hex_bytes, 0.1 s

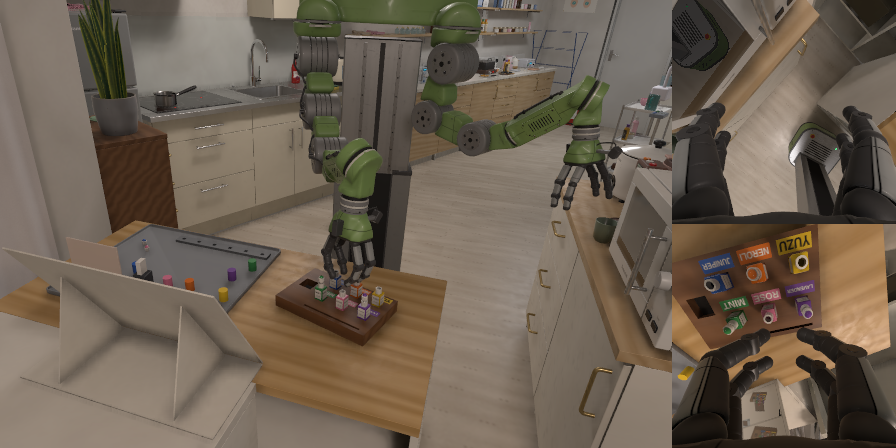R 42 534 854, -6 99 -10, 71 -3 -71, 29, tips 19 -22 147, 18 22 147, -18 22 147, -18 -22 147. L 639 420 1070, 14 98 -15, -91 6 -41, 126, tips 18 74 147, 18 -74 147, -18 -74 147, -18 74 147. Base. Camera 672, 2 43 90, 100 -4 0

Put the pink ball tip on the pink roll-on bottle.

79969E8027EF7FF7CFC5A8008008008008008008008008008008008007FE8037FD800800800000800800800800800800800800800800800800800800800
